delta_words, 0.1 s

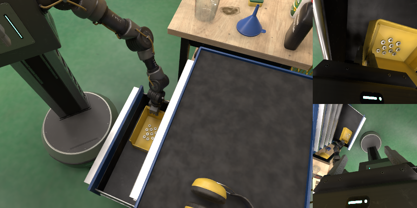R -396 361 340, 0 100 0, -92 0 -39, 110. L -39 1244 621, -1 100 -2, -38 -2 -92, 13. Camera 1694, -3 88 48, 100 4 0

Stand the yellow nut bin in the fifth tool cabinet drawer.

R right 1 L down 1 tipaway 0 open 31
